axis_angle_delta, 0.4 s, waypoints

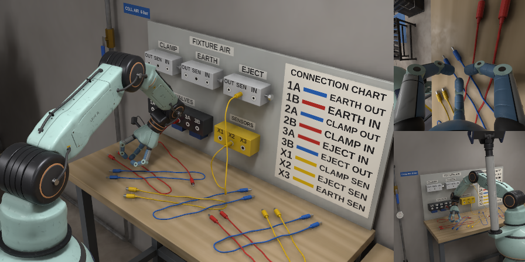R 441 266 47, -54 33 -78, 67 -40 -63, 21, tips 0 -18 133, 16 9 132, -16 9 132. Base. Camera -397 -860 880, 64 61 -46, 69 -72 0

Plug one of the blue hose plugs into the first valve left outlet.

position: -3.3 1.3 -3.6; rotation: 0.13 0.12 -0.98 2.3; gripper: 2.1; thumb: 0.0 0.0 0.0; index: 0.0 0.0 0.0; middle: 0.0 0.0 0.0
base: 0.0 0.0 0.0
